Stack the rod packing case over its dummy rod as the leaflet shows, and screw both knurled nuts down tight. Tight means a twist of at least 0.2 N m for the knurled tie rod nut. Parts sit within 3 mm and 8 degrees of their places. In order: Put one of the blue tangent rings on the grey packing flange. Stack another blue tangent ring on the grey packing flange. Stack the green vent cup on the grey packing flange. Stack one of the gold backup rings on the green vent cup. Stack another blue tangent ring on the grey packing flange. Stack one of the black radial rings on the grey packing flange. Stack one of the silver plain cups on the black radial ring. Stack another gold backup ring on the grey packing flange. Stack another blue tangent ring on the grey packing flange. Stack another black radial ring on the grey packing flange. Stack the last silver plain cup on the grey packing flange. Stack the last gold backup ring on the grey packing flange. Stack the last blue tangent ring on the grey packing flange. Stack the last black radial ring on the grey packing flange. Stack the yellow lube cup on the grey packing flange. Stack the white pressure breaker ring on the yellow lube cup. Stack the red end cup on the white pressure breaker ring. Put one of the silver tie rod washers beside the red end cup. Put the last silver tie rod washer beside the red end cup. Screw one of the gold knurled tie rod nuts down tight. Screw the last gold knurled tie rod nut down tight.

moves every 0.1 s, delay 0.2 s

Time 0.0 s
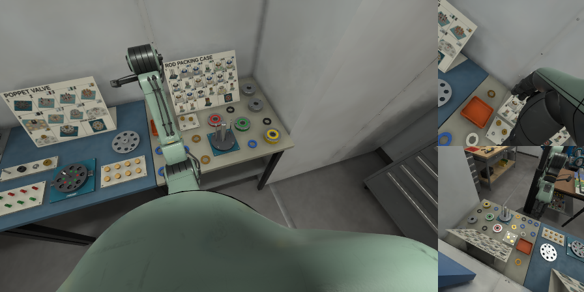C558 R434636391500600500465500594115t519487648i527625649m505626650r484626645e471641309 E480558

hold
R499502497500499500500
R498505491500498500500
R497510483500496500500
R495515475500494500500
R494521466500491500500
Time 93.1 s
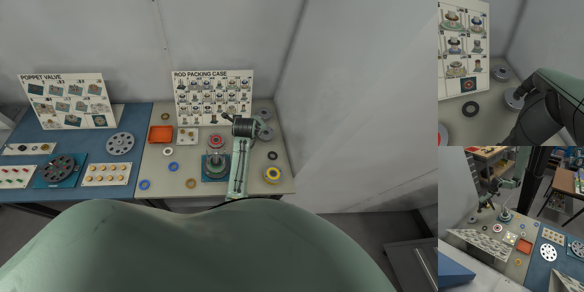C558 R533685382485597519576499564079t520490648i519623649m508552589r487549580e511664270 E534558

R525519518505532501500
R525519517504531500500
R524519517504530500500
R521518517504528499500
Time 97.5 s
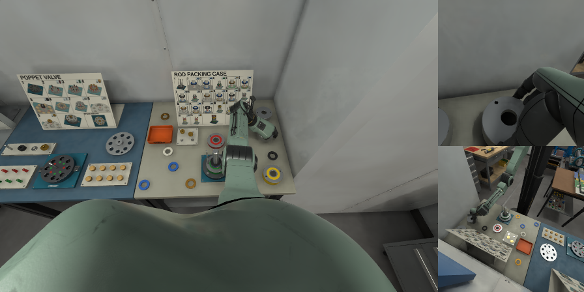C558 R563711405523591535583500445060t519502649i519610650m508553577r487551568e514636317 E534558

R499489499
R500496500
hold
hold
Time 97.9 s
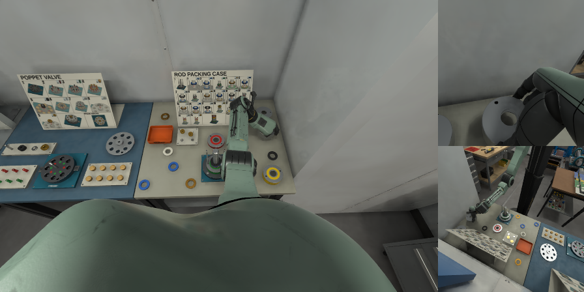C558 R563707405523591535583500445061t519502649i519610650m508555576r487552568e514638315 E534558

R498497499501498500500
R496495497501495500500
R493492493500491500500
R491489491500488500500
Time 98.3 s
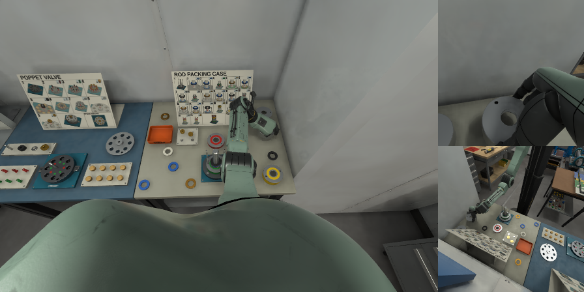C558 R562706404522591536585500448061t519502649i519610650m508555576r487552568e513640312 E534558

R489489489500485500500
R488489488500483500500
R487487487501482500500
R485485486501480500500
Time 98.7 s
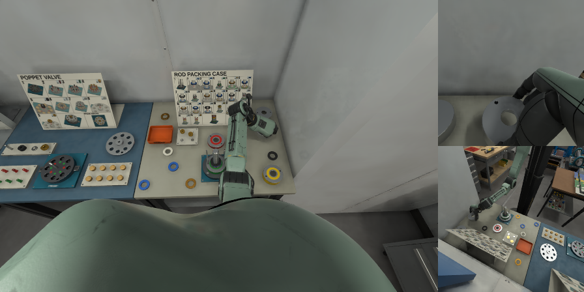C558 R558702401514591539594500465061t519502649i519610650m508555576r487552568e512649302 E534558

R483483484501478500500
R482482484501476500500
R482481484500476500500
R482481484500476500500
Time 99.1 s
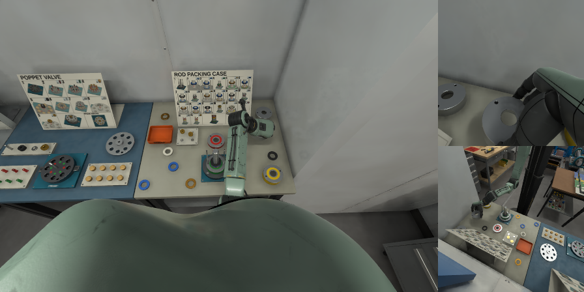C558 R550696395501591542600501496061t519502649i519610650m508555576r487552568e511659285 E534558

R482482485501475501500
R483482485501475501500
R483481486500476501500
R482481487500476501500
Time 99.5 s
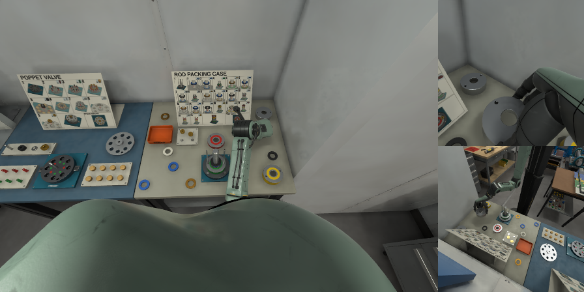C558 R542688388485591540594501534061t519502649i519610650m508555576r487552568e511664271 E534558

R482482487500476501500
R482482487500476501500
R482482486500475501500
R481481487500475501500
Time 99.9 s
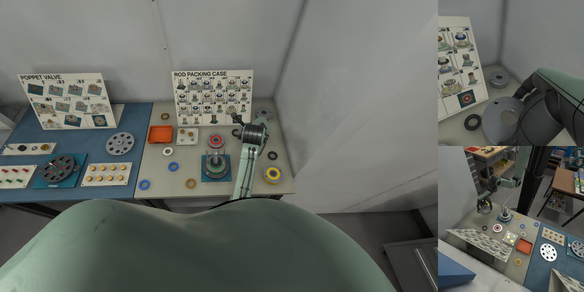C558 R532680381470591530573501569061t519502649i519610650m508555576r487552568e512666263 E534558

R481482487499475501500
R481482487499476501500
R481482487499476501500
R480483487499475501500
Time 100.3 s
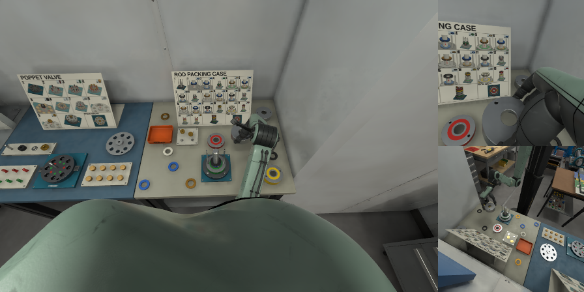C558 R523672374462591517542501591061t519502649i519610650m508555576r487552568e514665264 E534558

R479484487499475502500
R478486486499475502500
R478489486499475501500
R477492486499475501500
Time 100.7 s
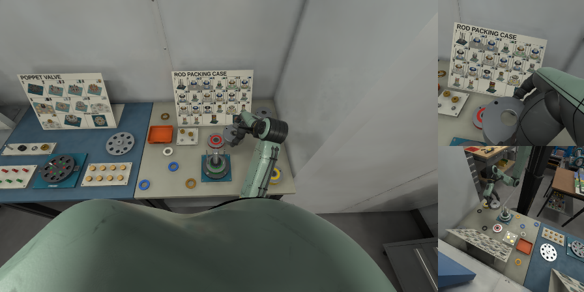C558 R513666367458591501506501600061t519502649i519610650m508555576r487552568e516664269 E534558

R477495486498476501500
R477498486498477501500
R478501486498478501500
R482504489499482501500
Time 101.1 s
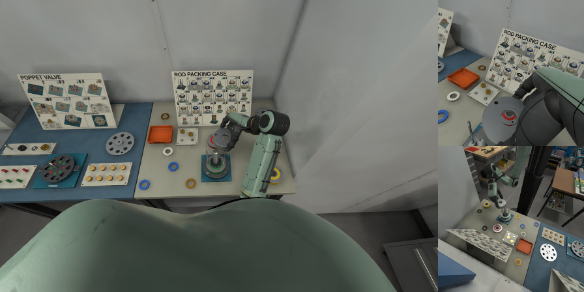C558 R503664360460591485470502595061t519502649i519610650m508555576r487552568e517663274 E534558

R486506492499486501500
R490506494499490501500
R495505496499494501500
R498504498
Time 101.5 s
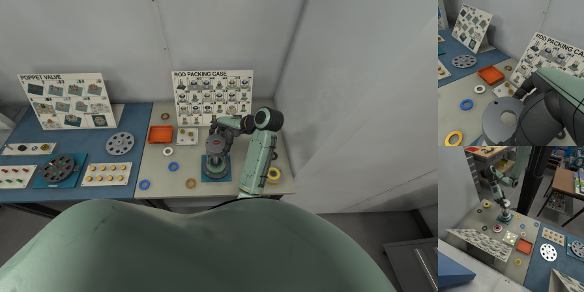C558 R497667356464590476449503586061t519502649i519610650m508555576r487552568e517662276 E534558

R499503499
hold
hold
R500501501502501500500
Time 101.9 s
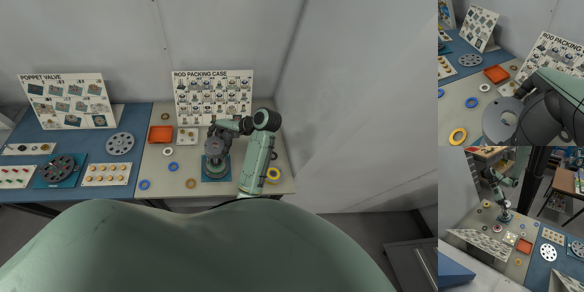C558 R496668355464590475447503585061t519502649i519610650m508555576r487552568e516662275 E534558

R500505501504501500500
R500507500
R500507500501500500500
R500504500501500500500
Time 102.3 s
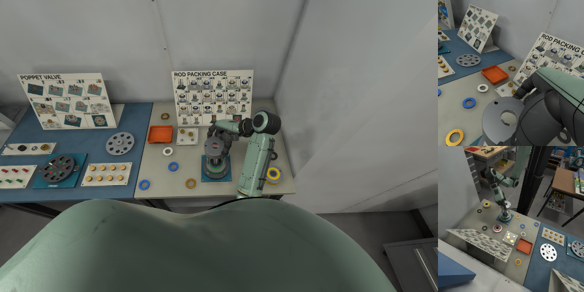C558 R496671355464591478448500585061t519502649i519610650m508555576r487552568e516663273 E534558

hold
hold
R500499500
hold
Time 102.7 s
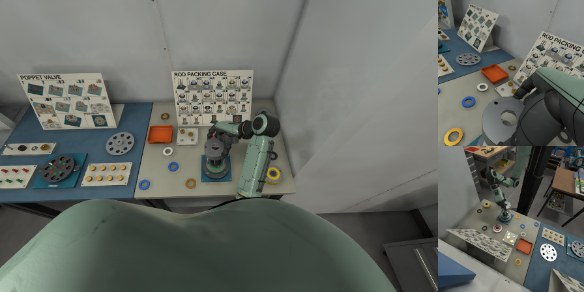C558 R496672355464591479448499585061t519502649i519610650m508555576r487552568e515663272 E534558

R500504501
R500510501
R499519500
R499527499
R500531499499500501500
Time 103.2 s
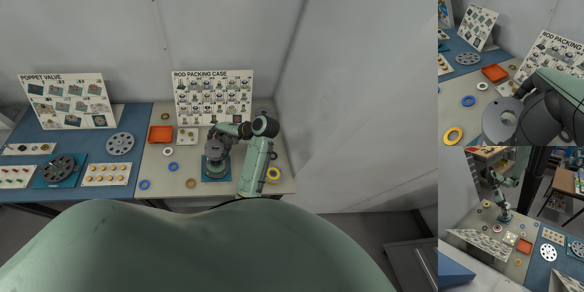C558 R496674356464591479448499585061t519502649i519609650m508555576r487552568e515664271 E534558

R501531500498500503500
R502530501496500508500
R503528502493500512500
R503526502493501512500
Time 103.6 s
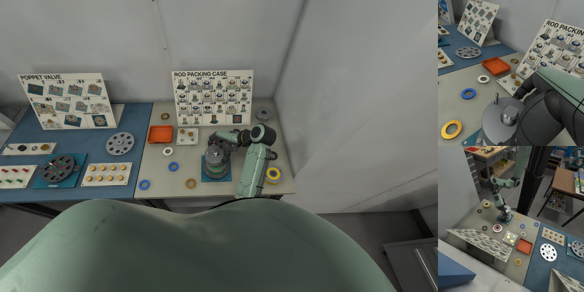C558 R496689355461589476447500585061t519502649i519609650m508555576r487552568e515665267 E534558

R502523502494501510500
R502516501497500506500
R501510500499500502500
hold
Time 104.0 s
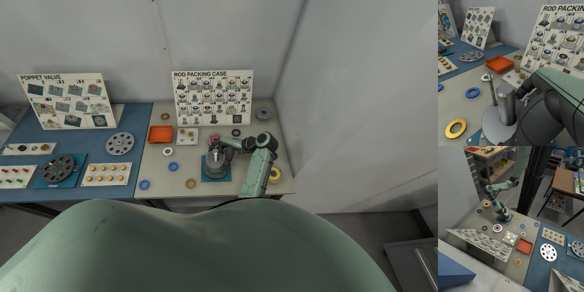C558 R496700356447578467448500585061t519502649i519609650m508555576r487552568e517664270 E534558

R500500500
hold
hold
R500500500t501518501i501483501
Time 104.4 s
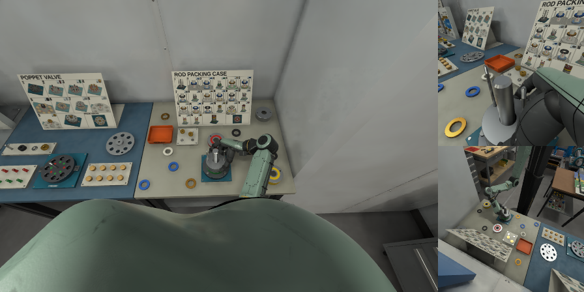C558 R496702356446578467448500585061t519502649i519609650m508555576r487552568e517664270 E534558

Rt500499500i500499500
Ri500501500
hold
Rt500500501i500501500
Rt500499500
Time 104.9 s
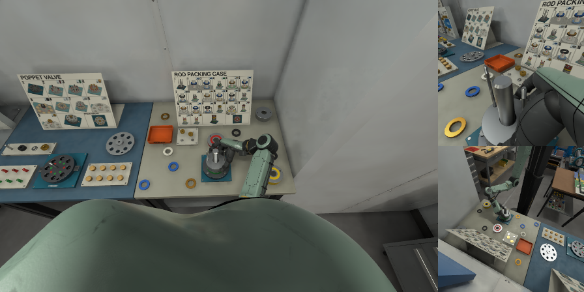C558 R496702356446578467448500585065t519499649i519612650m508555576r487552568e517664270 E534558

Rt500496500i500505500m500500501r500500501
Rt501492500i501509500m500499506r500498505
R500500499t501490499i501509499m500500507r500497508
Ri501506499m500500507r500497508
Rt500498500m500500506r500499506
Rm500499505r500500504
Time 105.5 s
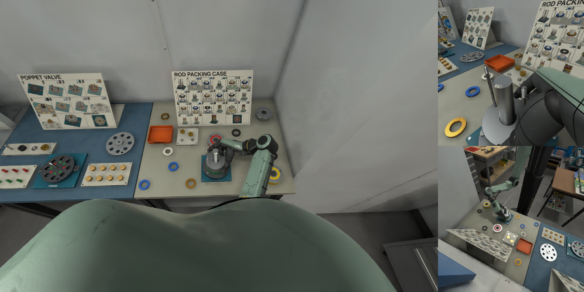C558 R496702356446578467448500585080t520488648i520620650m508554583r487549575e517664270 E534558

Rm500499504
Rm500499503
hold
hold
R500496500
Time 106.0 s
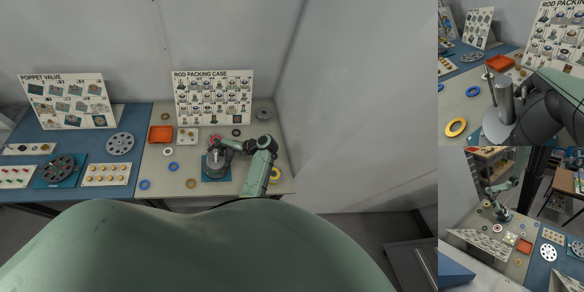C558 R496702356446578467448500585080t520489648i520624649m508553589r487549579e517664270 E534558

R500491500501500498500
R499483500503500494500
R498475498506500491500
R497466497507500489500
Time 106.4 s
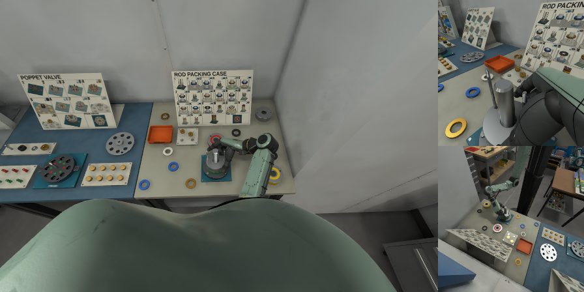C558 R496698355449580469448500585080t520489648i520624649m508552590r487549579e516664269 E534558

R497459497507500488500
R494457496506498490500t500506501i500497501
R489461492504495494500t500509501i500493501
R480471486503492495500t500511500i500490501
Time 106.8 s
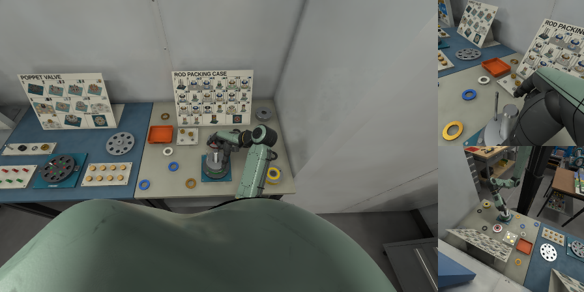C558 R496684355463590478448499585080t520489648i520624649m508553590r487549579e514665267 E534558

R469485479504489495500t500511500i500490500
R461501474505485494500t500510500i500491500
R460517473506483493500t500509500i500490500
R464531476507482493500t500509496i500490496
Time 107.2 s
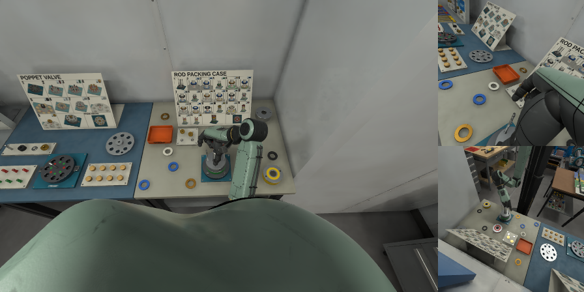C558 R486674347474595480437499577060t520503649i520611650m508553590r487549579e511665266 E534558

R471541482508481494500t500510488i500489490
R478549486508481494500t501508489i500493492
R483553488509482495500t501507501i500494502m500500499r500500499
R486552489509484496500t500498502i500500498m499500500r500499501
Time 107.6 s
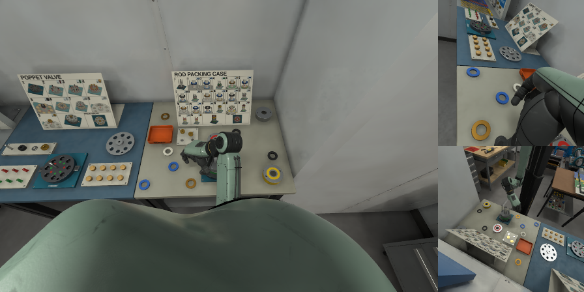C558 R471692338492599487416500554038t520517639i520596642m508553590r487549579e507667253 E534558

R488546491508486497500t500502495i501498496m500500501
R491537493507489497500t500510490i500499505m500500498r500500499
R494525496505493498500t501518490i501490508m501500496r500500496
R497514498503496500500t500497498i500501496m500500501r500501500
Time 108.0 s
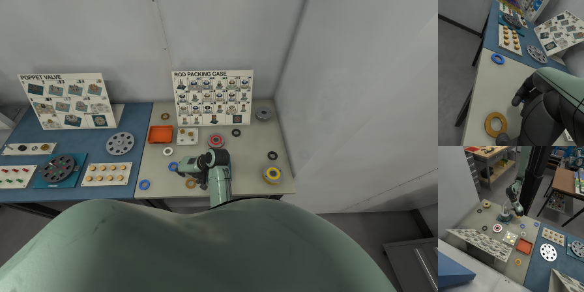C558 R466711334500600498406501534032t521522636i520594643m508553589r487548580e507668246 E534558

Rt499494503i500500497m500500501r500500501
Rt499489502i499509491m500500503r500500503
R500500500500500500500i500502493m500500501
Rt500497499
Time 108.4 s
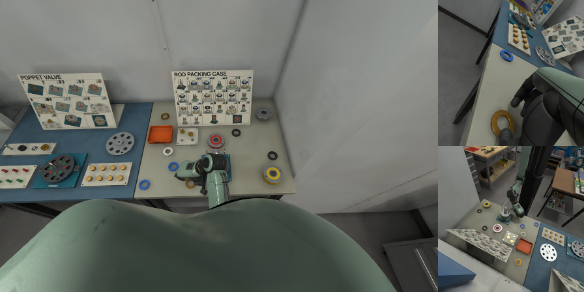C558 R465715333500600500405500530032t520522636i520593643m508552589r487549579e507668244 E534558

R500504500
R500510500
R501514500
R501515500
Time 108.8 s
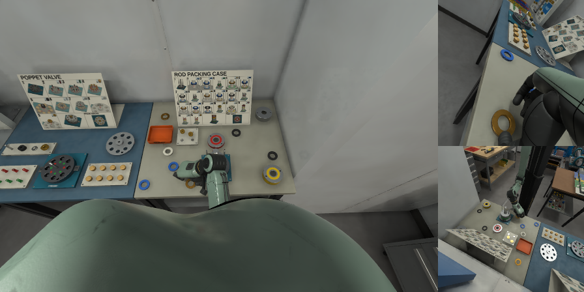C558 R465716333500600500405500530034t520519635i521593636m508552590r487548580e507668244 E534558

R501513500
R500510499
R500506499
Rt501503495i501496495
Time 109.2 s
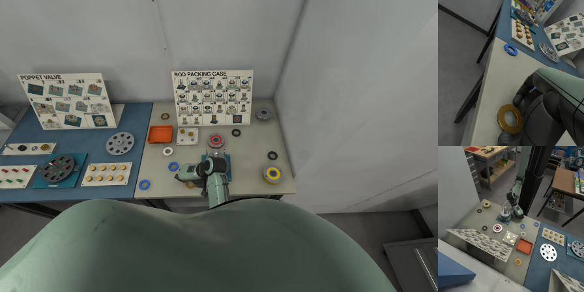C558 R465722334500600500405500530035t521519634i521593636m508552590r487548580e507668244 E534558

Rt502505495i502495495
Ri501495496
Ri500501501
Rt499501502i500497500m500500499r500500498
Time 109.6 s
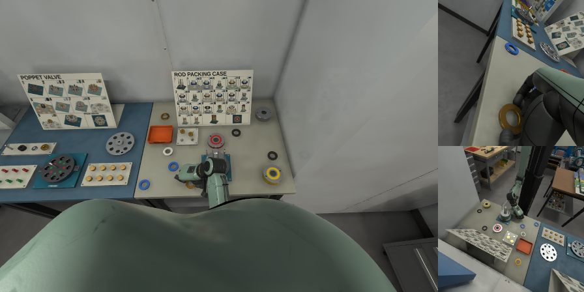C558 R465723333500600500405500530029t522523630i522589631m508552590r487548580e507668243 E534558

Rm500500497r500500497
Rt499502501i500496498m500500496r500500497
Ri501497498r500500497
R500499500t501503498i501496498m500500498
